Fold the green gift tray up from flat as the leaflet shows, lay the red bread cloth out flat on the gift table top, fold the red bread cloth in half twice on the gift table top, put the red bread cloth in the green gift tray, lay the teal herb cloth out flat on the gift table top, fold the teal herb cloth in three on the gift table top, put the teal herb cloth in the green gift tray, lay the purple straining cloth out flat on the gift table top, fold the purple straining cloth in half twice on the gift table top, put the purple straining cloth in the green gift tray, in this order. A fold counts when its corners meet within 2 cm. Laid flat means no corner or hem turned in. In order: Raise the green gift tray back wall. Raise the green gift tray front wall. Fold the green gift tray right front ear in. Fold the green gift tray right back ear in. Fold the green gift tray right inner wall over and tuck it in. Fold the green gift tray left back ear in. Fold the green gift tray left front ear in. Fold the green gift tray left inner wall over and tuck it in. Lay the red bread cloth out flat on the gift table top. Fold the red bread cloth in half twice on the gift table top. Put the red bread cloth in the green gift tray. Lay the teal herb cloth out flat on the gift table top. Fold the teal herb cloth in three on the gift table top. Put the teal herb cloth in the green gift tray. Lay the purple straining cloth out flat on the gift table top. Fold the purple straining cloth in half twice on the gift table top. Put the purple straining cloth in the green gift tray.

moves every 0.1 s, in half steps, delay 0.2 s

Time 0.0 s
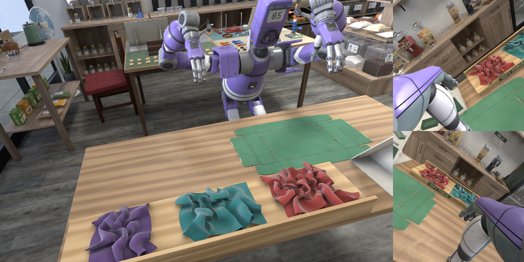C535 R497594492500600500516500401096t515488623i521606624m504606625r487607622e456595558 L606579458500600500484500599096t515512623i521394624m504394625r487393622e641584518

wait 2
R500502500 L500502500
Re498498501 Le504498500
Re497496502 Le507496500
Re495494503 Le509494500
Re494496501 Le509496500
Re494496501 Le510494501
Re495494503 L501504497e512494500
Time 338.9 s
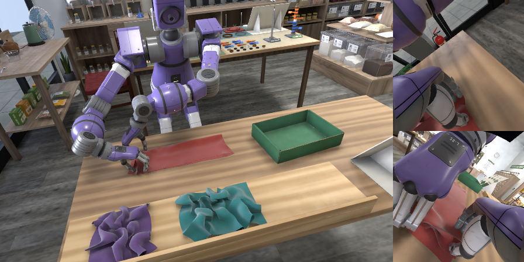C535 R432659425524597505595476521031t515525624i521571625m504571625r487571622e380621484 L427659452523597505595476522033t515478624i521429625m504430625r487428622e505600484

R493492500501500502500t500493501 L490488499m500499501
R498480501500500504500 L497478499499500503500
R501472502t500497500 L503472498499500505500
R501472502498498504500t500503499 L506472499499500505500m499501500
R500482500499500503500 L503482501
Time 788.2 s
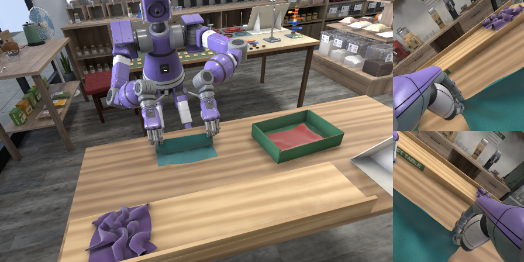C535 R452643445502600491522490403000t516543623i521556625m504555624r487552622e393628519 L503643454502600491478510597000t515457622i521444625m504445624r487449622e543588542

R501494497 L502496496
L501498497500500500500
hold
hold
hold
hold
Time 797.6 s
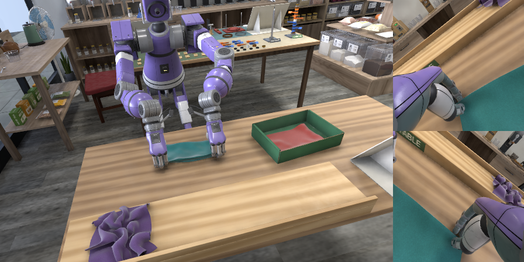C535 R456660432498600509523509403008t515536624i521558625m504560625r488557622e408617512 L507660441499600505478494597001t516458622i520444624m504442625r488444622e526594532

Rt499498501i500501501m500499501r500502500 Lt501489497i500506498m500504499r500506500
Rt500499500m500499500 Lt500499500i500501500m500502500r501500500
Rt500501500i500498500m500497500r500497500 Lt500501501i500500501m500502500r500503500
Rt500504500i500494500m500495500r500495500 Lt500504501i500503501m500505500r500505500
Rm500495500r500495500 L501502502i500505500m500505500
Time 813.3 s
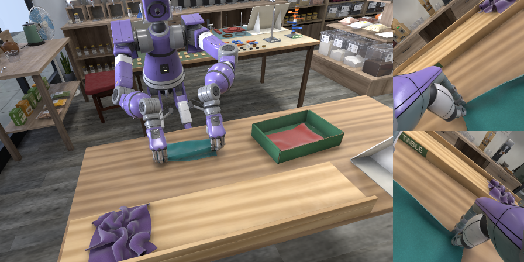C535 R455660436501600498523498403000t514538626i521552626m503550627r487547622e402626517 L507654443499600504479496598000t515465625i520452625m504450627r487454622e531591534

R498480508t502519494i499492497 L499492505495500499500
R498472508 L498490508
R499470510 L498490508496500500500
R499470510 L497490506496500500500
R500476507 L498492504497500499500
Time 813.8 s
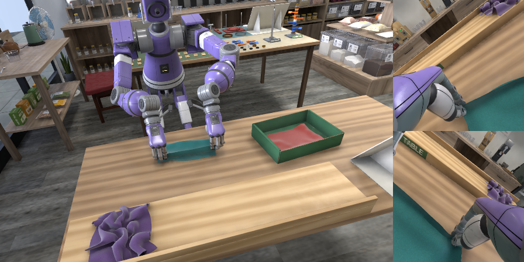C535 R455656437500600498523498403000t515538626i521550626m504549626r487547622e400625517 L507653444500600502479498598000t515465625i520452625m504450627r487454622e533590535

R499486503
hold
R500500500
hold
R500496504 L500496504497500499500
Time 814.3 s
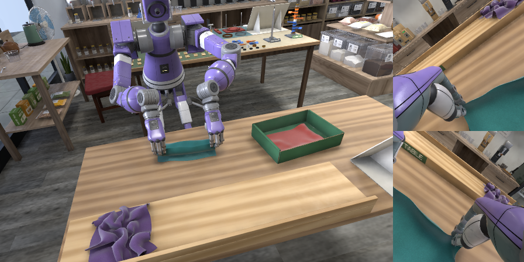C535 R455651439501600499523499403000t515538626i521550626m504549626r487547622e399624516 L506651445500600499479501598000t515465625i520452625m504450627r487454622e535590536

R498488513496500500500 L500488512495500499500
R496480521493500500500 L500480516493500500500e521486513
R495478524492500498500 L498476520493500500500e521484513
R497478523494500497500 L498476520492500498500e522486515
R497480523495500499500 L498480520494500497500
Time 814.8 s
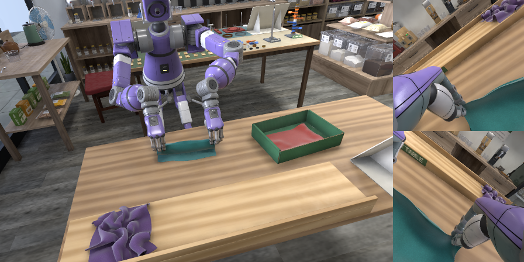C535 R454648442501600495523495403000t515538626i521550626m504549626r487547622e397626517 L506648447501600495479505598000t515465625i520452625m504450627r487454622e538589538

R497478523493500500500 L499478519495500499500
R498478520493500500500 L498478517493500500500
R498480520495500499500 L498478517
R498480517495500499500 L498480520495500499500
R498480517495500499500 L498480520495500499500
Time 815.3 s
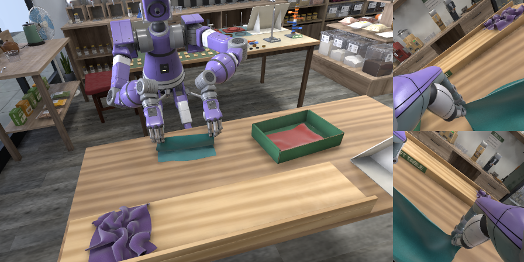C535 R454642448503599488523488403000t515538626i521550626m504549626r487547622e393628520 L506642452503599488479512597000t515465625i520452625m504450627r487454622e544586542

R497480518495500499500 L498480520495500499500
R497480518495500499500 L499480519495500499500
R498480520495500499500 L499480522495500499500
R498480524495500499500 L499482522495500499500
R498480524493500500500 L498482524495500499500
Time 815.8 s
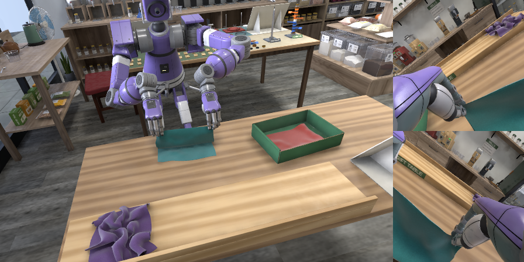C535 R453637452504598483522482404000t515538626i521550626m504549626r487547622e391630521 L505637457504598483479517596000t515465625i520452625m504450627r487454622e548584546

R498486524 L497486523495500499500
R498498520497500499500 L497496518496500500500
R498508517 L499508514
R498512517 L499512514499500498500e506500506
R498512517498500501500 L499512514499500498500
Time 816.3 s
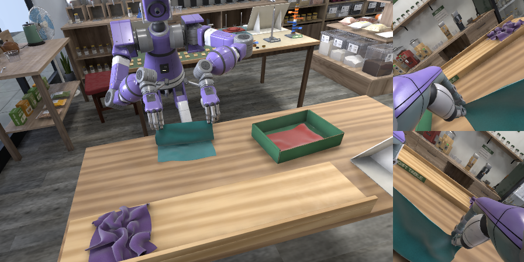C535 R452634458505597478522477405000t515538626i521550626m504549626r487547622e389632523 L505633463505597478479522595000t515465625i520452625m504450627r487454622e551584550

R498510517 L499510514
R499510510 L500510509
R501512497503500501500 L501512495503500501500
R501512486505500501500 L501514481505500501500
R501512478507500500500 L501512477505500501500
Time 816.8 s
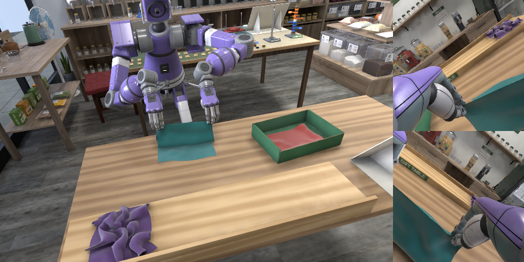C535 R452636462505597477522477405000t515538626i521551626m504549626r487547622e387634526 L504636466505597478479523595000t515465625i520452625m504450627r487454622e553585551

R501510481507500500500 L501510481505500501500
R500506493
hold
R500500500
L502500499
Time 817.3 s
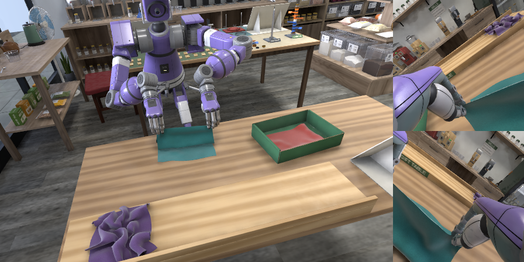C535 R452639458504598482522482404000t515538626i521551626m504549626r487547622e389633525 L505639462504598482479518596000t515465625i520452625m504450627r487454622e550586548

hold
hold
hold
R499504494503500501500 L500504493504500500500
R499508487507500500500 L500508484508500502500
R499508482510500501500 L499508478508500502500
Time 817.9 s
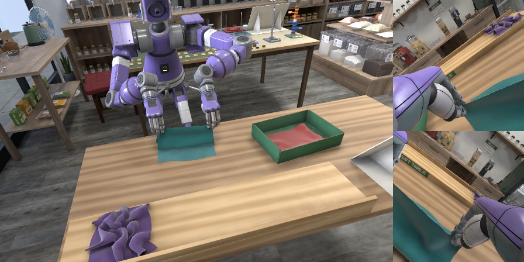C535 R452639458504598482522482404000t515538626i521551626m504549626r487547622e389633525 L505639462504598482479519596000t515465625i520452625m504450627r487454622e550586548

R499508482510500501500 L501508477508500502500
R500508484508500502500 L499508478510500501500
R500508484508500502500 L500508479510500501500
R499510487508500502500 L501510481508500502500e484494484
R500512488508500502500e504488486 L503512485508500502500
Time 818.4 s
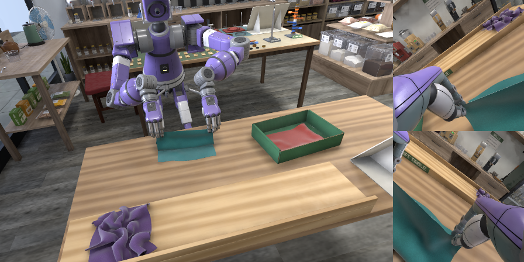C535 R452641454503599490522489403000t515538626i521551626m504549626r487547622e391631522 L505641457502599490478510597000t515465625i520452625m504450627r487454622e546586544

R502512487508500502500 L503512485508500502500
R502512487508500502500 L503512485508500502500
R501514490510500501500 L503514485508500502500
R501512490510500501500 L501514486508500502500
R500508493505500501500 L500508491
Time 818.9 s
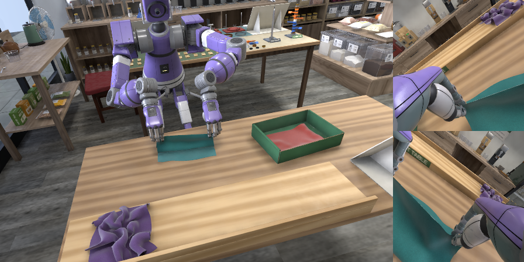C535 R452644451501600497523497403000t515538626i521551626m504549626r487547622e393628519 L505644453501600497478503598000t515465625i520452625m504450627r487454622e541585540

L501502497502500499500
hold
hold
hold
hold
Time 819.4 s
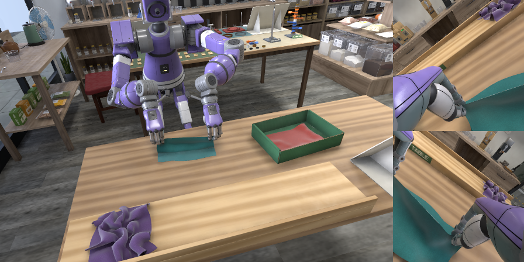C535 R453646450500600502523502403000t515538626i521551626m504549626r487547622e395627518 L505646451500600502479498598000t515465625i520452625m504450627r487454622e539586538

R501506495503500501500 L501506495504500502500
R501512490508500502500 L501514490508500502500
R501516486511500503500 L502518487508500502500
R501516486510500501500 L503516489508500502500
R502514487508500502500 L503514489510500501500
R501516486508500502500 L503514489510500501500
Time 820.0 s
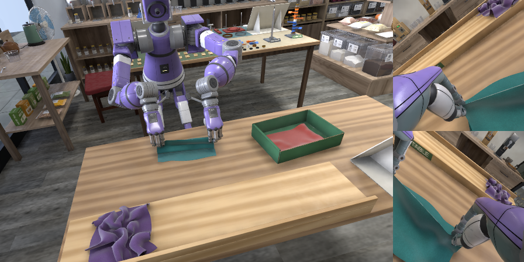C535 R453649448498600507522507403000t515538626i521551626m504549626r487547622e397625517 L505649449498600507479493597000t515465625i520452625m504450627r487454622e536587536

R501516486508500502500 L501516490508500502500
R502514487508500502500 L501516490508500502500
R502516487508500502500 L502514492508500502500
R502516487508500502500 L500514491508500502500
R502516487508500502500 L501516490509500500500
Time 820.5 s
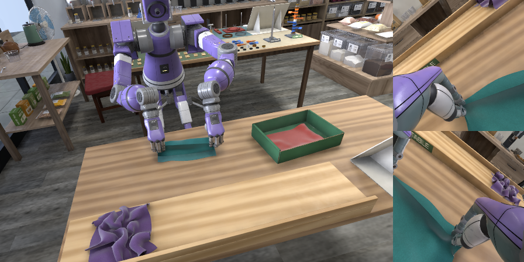C535 R453652445497599515522515404000t515538626i521551626m504549626r487547622e401622514 L506652447497599515479485597000t515465625i520452625m504450627r487454622e530589532

R500514488508500502500 L502516492509500500500
R500508493 L500510496
hold
R500500500
hold
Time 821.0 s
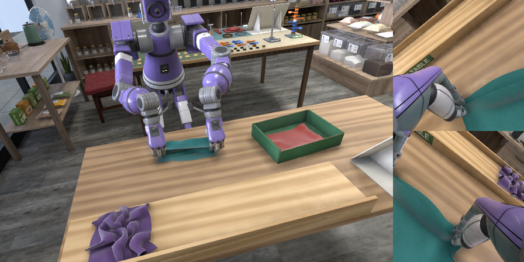C535 R453656442495597523522523405000t515538626i521551626m504549626r487547622e405618512 L506656445495597523479477595000t515465625i520452625m504450627r487454622e522591529

hold
R498502497503500501500 L501502497503500501500
R499506494505500501500 L501504495505500501500
R500506493507500500500 L501508495505500501500
R500508493507500500500 L501508495505500501500
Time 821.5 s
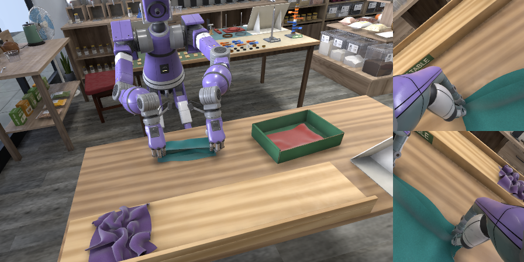C535 R453657442494597523522524405000t515538626i521551626m504549626r487547622e405618512 L506656445495597524479476595000t515465625i520452625m504450627r487454622e521591529

R500506491505500501500 L501506495505500501500
R500506491505500501500 L501504495505500501500
R500504496 L501504497504500500500
hold
hold
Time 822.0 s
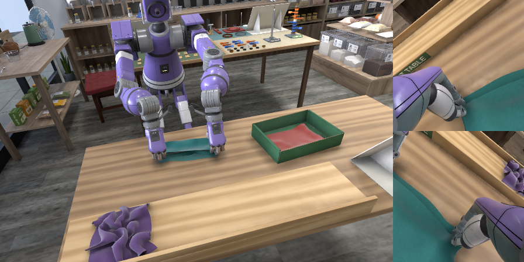C535 R454658440494595529521530407000t515538626i521551626m504549626r487547622e409614510 L506658444493596529480470593000t515465625i520452625m504450627r487454622e513592526

hold
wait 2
R500500496495500499500 L503498498495500499500
R501498495489500497500t501515495i499494497m500496497r500501500 L502496496490500499500t501485495i500504498m501504497r500498500
R501498495487498498500t501505498i500505501m500503499r500507500 L502496496487500498500t501494498i500495500m500496498r500492500
R501496495487498498500t500504499i500501500r500505500 L502498496487500498500t500495499i501492502r500492500
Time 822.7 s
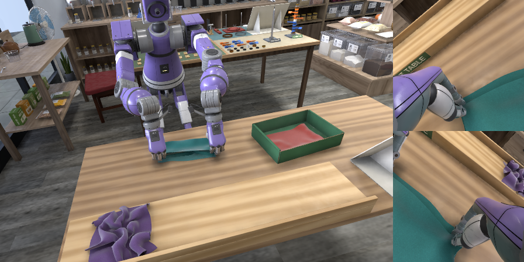C535 R454658440494596528522529407000t515538626i521551626m504549626r487547622e409614510 L506658443494596528479472594000t515465625i520452625m504450627r487454622e513592526

R501498495486500496500t500498499i500508500m500509499r500508500 L501498497487500498500t500501499i500488500m500491499r500492500
R501496495486500496500t500502499i500503499m500503500r500502500 L501498497487500498500t500498500i501491500m500496500e528492509
R502498496487500498500t501496499i500511499m500506500r500506500 L501498497486500496500t500505500i500489499m500493500r500492500
R502494496489500497500t500499499i500503499m500501500r500502500 L501494497487500498500t500502500i500497500m500499500r500496500
R502486499488500495500t500493500i500506500m500506500r500508500 L500486500487500498500t500507500i500494500m500494500r500492500
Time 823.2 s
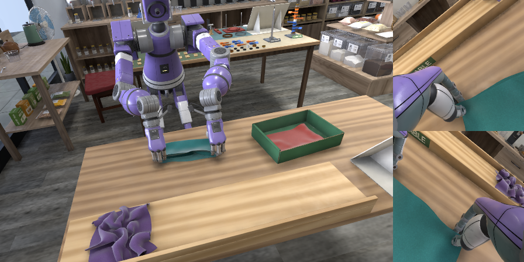C535 R454658438496599516523516404002t515538625i521555626m504556625r487555622e405619512 L507657442497599516479483596006t515464624i521443626m504442625r487444622e522591529

R500474500486500496500t500497500i500501500m500503500r500504500 L498474501487500498500t500503500i500499500m500498500r500498500
R500470500485500497500t500492500i500506500m500508500r500508500 L498470501486500496500t500507500i500494500m500493500r500493500
R501470506487500498500t500497500i500502500m500503500r500502500 L499470505487500498500t500502500i500499500m500498500r500498500
R498474529t500493500i500507500m500507500r500507500 L493474527495500499500t500507500i500494500m500494500r500493500
R493476552t500497500i500502500m500502500r500502500 L487476549502500499500t500502500i500499500m500499500r500498500
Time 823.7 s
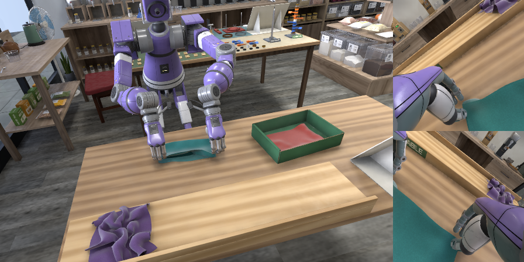C535 R454653437499600504523504403014t515533624i521562625m504561625r487562622e402622514 L507653441499600504478496598019t515470624i521436626m504436625r487436622e529589532

R493478564t500492500i500507500m500507500r500507500 L481476559505500501500t500507500i500493500m500493500r500493500
R496478565t500498500i500502500m500502500r500502500 L478478563t500502500i500499500m500498500r500499500e536480523
R496480562503500501500t500493500i500507500m500507500r500507500 L480480562505500501500t500506500i500494500m500494500r500495500e531478522
R496484558504500500500 L483480558507500500500
R498490536 L489488536
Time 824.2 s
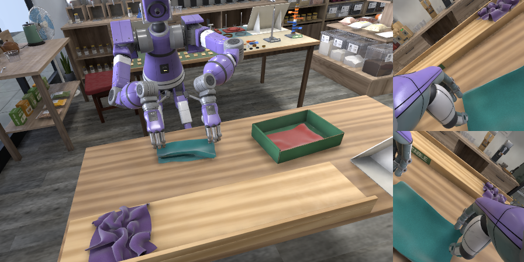C535 R453647448500600500523500403029t515525624i521569625m504569625r487569622e396627519 L503646452500600503478497598031t515476624i521430626m504430625r487429622e539585538

hold
hold
hold
hold
R500504484i500499500 L501506478t500497500i500501500r500501500
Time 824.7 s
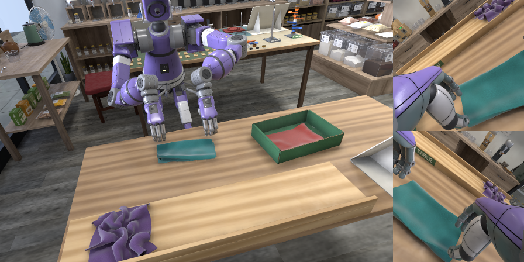C535 R453644457500600502523502403039t515520624i521574625m504574625r487575622e394629521 L501643461499600506478494597040t515481624i521426626m504425625r487425622e543582541

R501508465t500501500m500499500r500499500 L506512458i500503500m500502500r500503500
R503508457t501504500e508482482 L508516449t501496500m500501500
R503506457498502501500t500502500i500499500m500498500r500498500 L511516450498500501500t501492499i500505499m500502500r500504500
R501506461t500503500i500499500m500499500 L510516448t500498500i500503500m500504500
R503506461t500506499i500496500m500498500r500498500 L508516449498498501500t500497500m500501500r500503500
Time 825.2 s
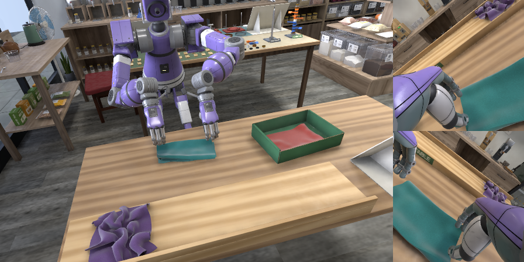C535 R453645452500600503523503403038t515521624i521573625m504573625r487574622e395627518 L501645454499600506479494597035t515478624i521428626m504427625r487428622e539584538

R502508460t500500501i500501500m500499500 L508516449t499501500m500501500
R503510461t500504500i500498500m500498500 L507516452t500499500i500501500
R502518476t500497500i500501500m500499500 L505522469t500495499i500504499m500502500
R500526491t500498500i500499500m500500501 L501528490t500501500i500501500m500501500e484510493
R500532500m500501500 L499530498t500496500i500503500m500501500e495510499
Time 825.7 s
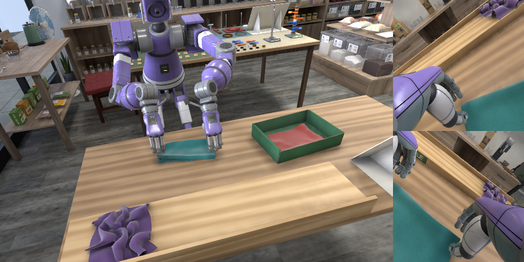C535 R454647442499600502522502403032t515524624i521572625m504572625r487572622e399623515 L504649442498600506478494597029t515474624i521431626m504429625r487431622e527588531

R500532500 L500528500t500503500i500499500m500502500e495512499
R500532500 L502532499t500502500
R501528502 L502528499
R501520502 L498520501
L500506500
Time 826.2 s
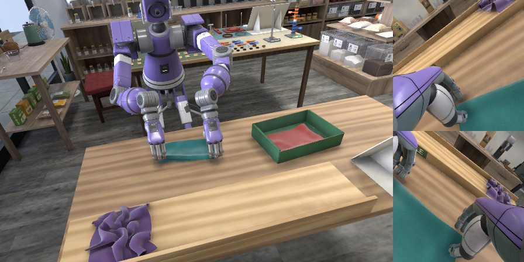C535 R454655439499600502522502403034t515523624i521571625m504572625r487572622e399625516 L504657439498600506478494597026t515473624i521433625m504431625r487432622e524591530

L500500500
Rt500503500i500498500m500497500r500497500 Lt500498500i500502500m500502500r500503500
R500500500i500500501m500499500r500496500 Li499500500m500501500
Rt501507499i500497500m500498500 Lt501494499i500503500m500501500
Rt500502500i500497500m500497500 Lt500501500i500500501
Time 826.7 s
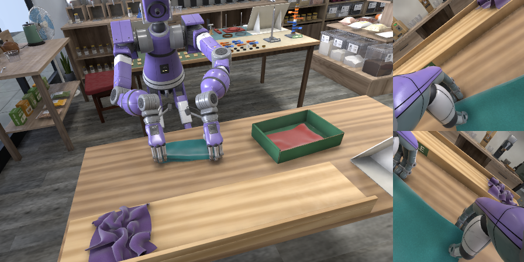C535 R454657440499600502522502402033t515523624i521571625m504571625r487571622e399626517 L504660439498600505478494597027t515474624i521433625m504432625r487432622e523593530

Rt500504499i500497499m500498500r500496500 Lt500497500i500502500m500501500
Rt500499500i500499500m500498500r500500499 Lt499501501m500502500
Rt500502500i500498500r500496500 Lt500498500i500503499m500501500
Rt500506499i500496500m500498500 Lt500493499i500505499m500502500
Rt501511497i500493498m500497499 Lt500499500i501500500m501500500r500503500
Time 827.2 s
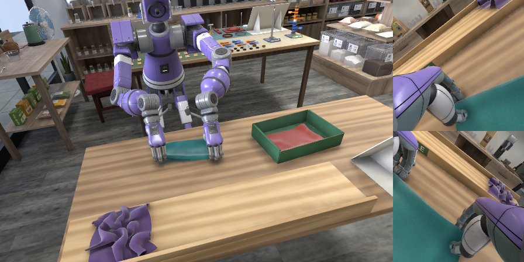C535 R454657440499600502522502402024t515528624i521567625m504568625r487566622e399626517 L504660439498600505478494597021t515471624i521435625m504434625r487434622e523593530

R499500503t501511497i500493498m500496499r500497500 Lt500496499i500501500m500501500r500505500
L498500501t500499501i500502501m500504500r500505500
Rr500498500
Rt500503500i500498500m500498500r500498500 L499500503t500499501i500503500m500505500
R500502500 Lt500498499m500501500r500504500
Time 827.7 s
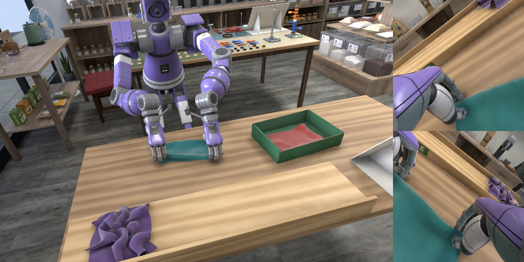C535 R454657440499600502522502402007t516539621i521560623m504563624r487562622e399626517 L504660439498600505478494597014t515466624i521438625m504437625r487439622e523593530

Ri500497500r500498500 Lt500492497i500505498m500502499r500505500
Rt500504499i500496499m500498499r500498500 Lt501488496i500507498m500503499
Rm500498500r500498500 Lt501489497
Rm500498500 L500502500
Rt500504499r500499500
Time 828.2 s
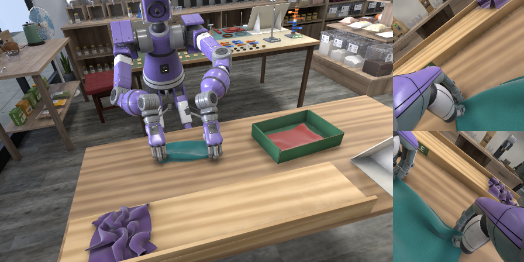C535 R454657440499600502522502402005t516540622i521559624m504561624r487559622e399626517 L504660440498600505478494597001t516459622i521444624m504441624r487444622e524593530

R499500503i500496500m500498500r500499500 L501502502i499505499m500502500r500501500
Rt500505499 Lt500494498
Rr500499500 Lm500502499r500502500
Rt500505499i499496499m500498500r500498500 Lt501493498i500506498m500502499
Ri499495498m500498499
Rt500505498r500498500
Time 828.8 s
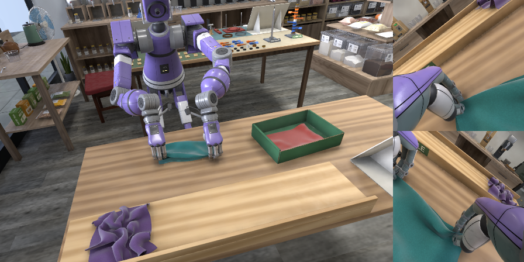C535 R454657441499600502522502402001t516542622i521557625m504559624r487557622e399626517 L504660440498600505478494597000t515458622i521444625m504443625r487446622e524593530

Rm500498499r500498500
Lr500501500
R500500500 L499500503
R500492504497500499500 L498490508496500500500
R499484510496500500500 L499478514493500500500
R498480513495500499500 L499470519492500498500
R499480514495500499500 L498468520492500498500
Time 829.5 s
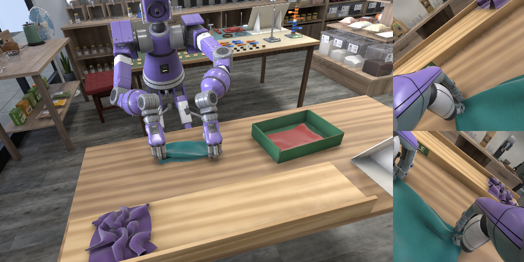C535 R454657441500600501522501402000t516542622i521557624m504558624r487554622e399627518 L503659441498600504478495597000t516458623i521444625m504443624r487448622e526592531

R498480513495500499500 L497470518490500499500
R500480512495500499500 L498472517492500498500
R500488507 L499484510495500499500
R499496503 L499496503
hold
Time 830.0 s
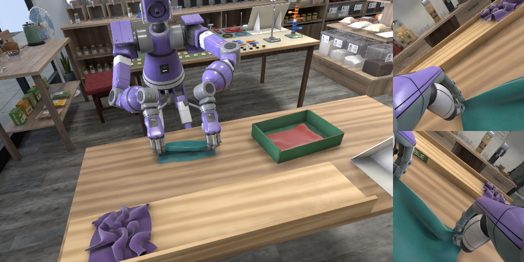C535 R454651444501600496522495403000t516542622i521557624m504557624r487554622e396628519 L503651445500600496478504597000t516458623i521444625m504443624r487448622e535589536

hold
R498482513497500499500 L497480518497500499500e517482509
R494462526496500500500 L493462536
R492452534493500500500 L494452542495500499500
R493454532495500499500 L493454541495500499500
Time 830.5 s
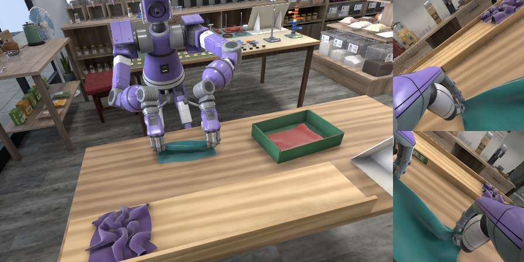C535 R453649445501600495522494403000t516543622i521557624m504557624r487554622e395629519 L503649447501600494478506597000t516458623i521444625m504443624r487448622e537587537

R495456531495500499500 L492454539495500499500
R493454532e486494496 L491454540495500499500
R492450534497500499500e489490493 L492450542
R492444534 L491446544
R492442534 L491444544500502500500
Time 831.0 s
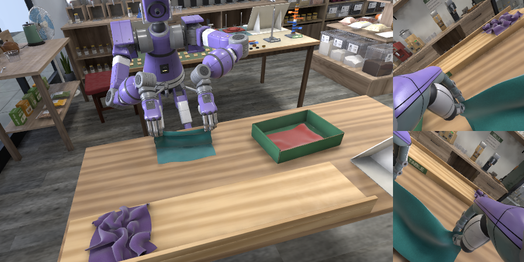C535 R451637454502599489522489403000t516543622i521557624m504557624r487554622e391629520 L501637458502599488478512597000t516458623i521444625m504443624r487448622e545581543

R494444533498500501500 L491446544e518468520
R492446534 L491444544500500500500e515464519
R490444535 L489444545
R491446537 L489448545
R491448540 L490452547
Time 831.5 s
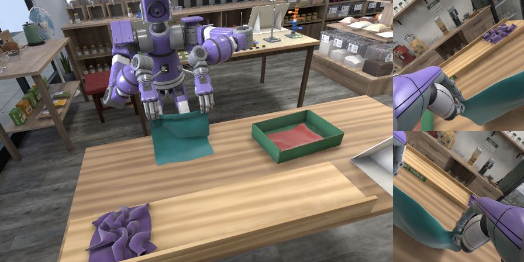C535 R449622463502599487522486403000t516543622i521557624m504557624r487554622e390626517 L498621470502599487478514597000t516458623i521444625m504443624r487448622e551574549

R492450542500500500500e481458474 L490452547
R492450542e445422460 L488452548
R489450541e432400458 L487450549
R489454541e441402469 L488452548
R491468537e458426483 L493466543
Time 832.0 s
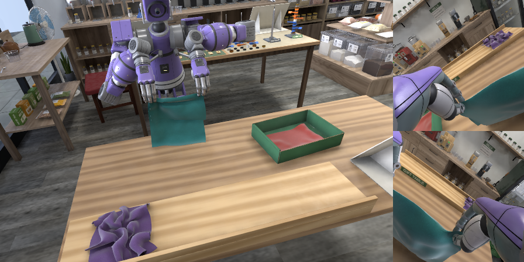C535 R447609473503599486522486403000t516543622i521557624m504557624r487554622e386615511 L496609481502599487478514597000t516458623i521444625m504443624r487448622e554567553

R492484534e470450492 L495482535
R493490532e476462495 L495490531
R492490530e480462498 L493490532
R492490530e481464499 L491490533
R493488532e483462498 L490490535
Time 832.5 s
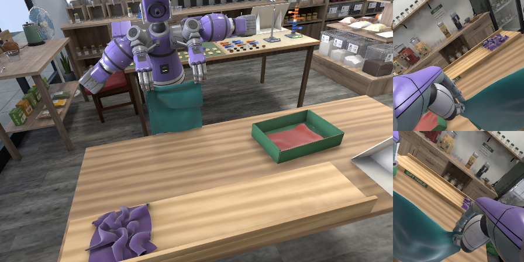C535 R445600484502599486522486403000t516543622i521557624m504557624r487554622e375597507 L493600494502599487478513597000t516458623i521444625m504443624r487448622e555563557

R493488532e486464499 L492490534
R494490529e487466501 L492490530
R496494516e491478500 L495492519
R499500505
L502502499500500500500
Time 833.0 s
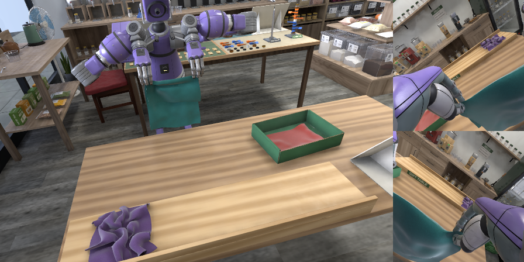C535 R443598492503599486522486403000t516543622i521557624m504557624r487554622e371588507 L491598502502599487478513597000t516458623i521444625m504443624r487448622e556560558

L502500499
hold
hold
hold
R500500500
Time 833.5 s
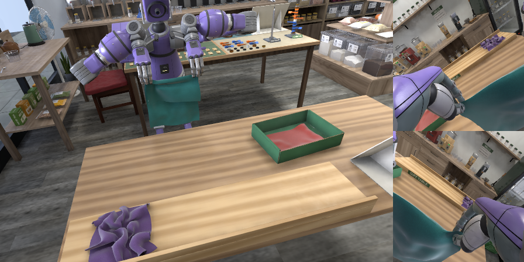C535 R442597493503599486522486403000t516543622i521557624m504557624r487554622e370587506 L491597503502599487478514597000t516458623i521444625m504443624r487448622e556560559

hold
hold
hold
hold
hold
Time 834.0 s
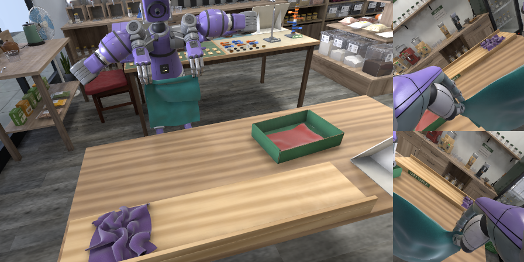C535 R442597493503599487522486403000t516543622i521557624m504557624r487554622e370587506 L491597503502599487478514597000t516458623i521444625m504443624r487448622e556560559

hold
hold
hold
hold
hold
